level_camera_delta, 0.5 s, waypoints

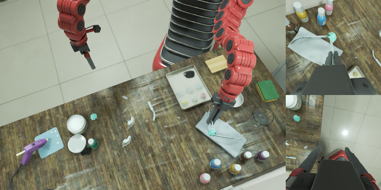R -307 875 601, 0 100 0, -43 0 90, 80. L 213 958 321, -30 85 -43, -95 -26 15, 7. Camera 1021, -7 90 43, 100 7 0

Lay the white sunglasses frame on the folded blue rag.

R499500500 L505500499500500500497
